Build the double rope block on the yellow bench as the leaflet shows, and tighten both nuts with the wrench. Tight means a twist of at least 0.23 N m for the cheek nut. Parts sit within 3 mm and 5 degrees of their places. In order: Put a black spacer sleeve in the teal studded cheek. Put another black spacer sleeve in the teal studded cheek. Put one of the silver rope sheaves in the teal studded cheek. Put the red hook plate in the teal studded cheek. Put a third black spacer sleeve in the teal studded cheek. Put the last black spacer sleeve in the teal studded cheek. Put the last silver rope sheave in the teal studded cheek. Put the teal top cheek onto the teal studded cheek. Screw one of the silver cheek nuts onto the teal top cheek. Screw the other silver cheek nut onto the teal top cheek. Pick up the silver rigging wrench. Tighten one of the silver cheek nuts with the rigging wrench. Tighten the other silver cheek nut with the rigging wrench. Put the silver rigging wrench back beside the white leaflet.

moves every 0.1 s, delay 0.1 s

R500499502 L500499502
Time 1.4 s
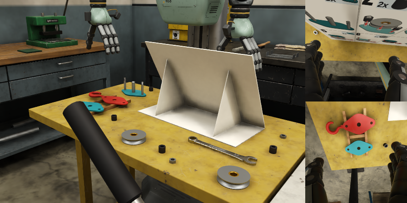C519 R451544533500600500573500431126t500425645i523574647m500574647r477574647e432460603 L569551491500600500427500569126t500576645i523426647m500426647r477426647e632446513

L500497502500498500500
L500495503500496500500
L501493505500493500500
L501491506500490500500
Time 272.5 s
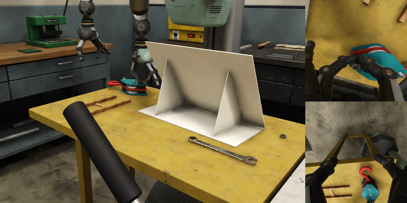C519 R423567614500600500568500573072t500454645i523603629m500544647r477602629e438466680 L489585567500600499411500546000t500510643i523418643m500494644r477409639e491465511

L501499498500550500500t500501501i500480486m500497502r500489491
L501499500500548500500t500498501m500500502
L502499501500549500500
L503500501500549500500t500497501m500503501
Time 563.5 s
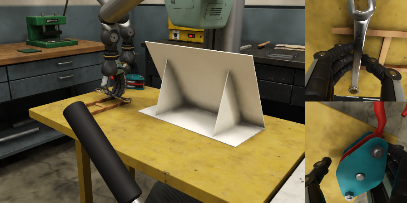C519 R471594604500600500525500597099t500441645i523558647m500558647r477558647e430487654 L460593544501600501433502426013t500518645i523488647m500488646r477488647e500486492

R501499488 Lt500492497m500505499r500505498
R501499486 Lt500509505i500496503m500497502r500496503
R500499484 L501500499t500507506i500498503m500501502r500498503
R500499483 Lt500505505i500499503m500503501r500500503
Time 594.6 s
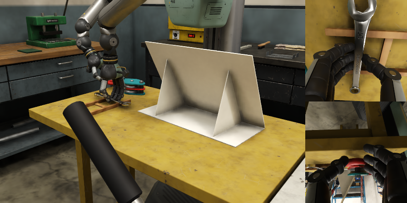C519 R445595606554573459560501580028t500477644i523522646m500522646r477522646e440493686 L459597543501600501432502427012t500519645i523488647m500489647r477490647e499487493

Lt500482492i500505497m500508497r500506497
Li500507497r500507497
Lm500508497r500508497
Lt500488495
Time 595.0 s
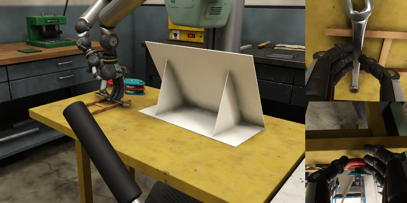C519 R445595606554573459560501580028t500477644i523522646m500522646r477522646e440493686 L459597543501600501432502427006t500513643i523488646m500489646r477490646e499487493

hold
hold
hold
Lt500493498m500507498r500505498
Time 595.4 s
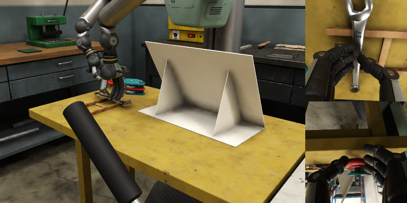C519 R445595606554573459560501580028t500477644i523522646m500522646r477522646e440493686 L459597543501600501432501427003t500511642i523489646m500490646r477491646e499487493

R501499499 Lt500498500i500503499m500504499r500503499
Lt500501501i500501500m500503499r500501499
hold
hold
Lt500499500
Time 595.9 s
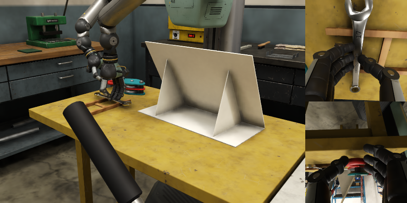C519 R445595606554573459560501580028t500477644i523522646m500522646r477522646e440493686 L459597543501600501432501427005t500512643i523488646m500489647r477490646e499487493

Lt500497500i500502499r500503500
Li500503499m500504499
Lt500496499r500503499
Lt500495499i500504499m500505499r500504499
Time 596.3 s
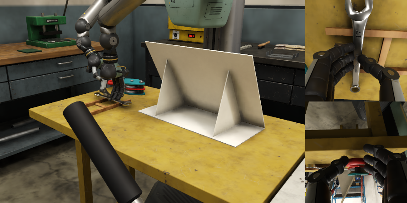C519 R445595606554573459560501580028t500477644i523522646m500522646r477522646e440493686 L459597543501600501432501427004t500512643i523488646m500490646r477490646e499487493

Lm500506498
Lt500494498i500505498r500505498
Lt500493498i500506498m500507497r500506498
hold
Lt500496499i500503499m500504498r500503499
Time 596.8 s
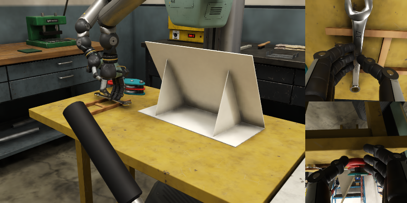C519 R445595606554573459560501580028t500477644i523522646m500522646r477522646e440493686 L459596543501600501432501427002t500510642i523489646m500490647r477491646e499487493

Lt500505501i500496500m500496499r500495500
Lt500513502i500490500m500489499r500489500
Lt500515503i500489500m500489500r500489500
Lm500490500r500490500
